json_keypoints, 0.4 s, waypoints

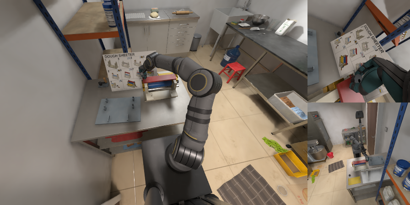R 598 108 200, 3 -1 -100, 90 44 2, 23, tips 13 20 104, 16 53 105, 4 57 105. Base. Head -11 55. Camera 9 145 704, 56 -11 -82, -19 -98 0
{"arm": {"points": [594.3, 109.6, 320.0, 578.5, 98.7, 199.7, 616.8, 117.6, 200.5], "thumb": [13.0, 19.9, 103.9], "index": [15.9, 53.2, 104.5], "middle": [4.2, 57.4, 104.9]}, "base": [0.0, 0.0, 0.000], "head": [-0.190, 0.961]}

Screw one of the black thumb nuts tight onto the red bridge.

{"arm": {"points": [592.8, 112.2, 323.1, 587.4, 108.0, 201.0, 628.6, 128.2, 207.3], "thumb": [12.9, 17.5, 103.6], "index": [16.3, 55.2, 104.6], "middle": [4.2, 59.4, 105.0]}, "base": [0.1, 0.1, 0.000]}
